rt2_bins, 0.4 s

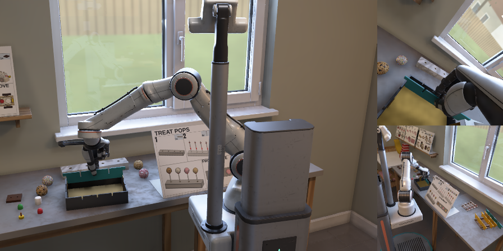R 453 540 109, 12 -8 -99, 99 -6 12, 0, tips 20 57 176, 33 73 177, 8 74 176, -14 61 80, -31 60 72. Base. Camera -1197 548 832, 92 -24 -30, -25 -97 2

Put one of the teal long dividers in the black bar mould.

0 129 127 127 134 132 138 255 128 128 128 128 128 128 128 128 128 128 128 128 128 128 128 128 128 128
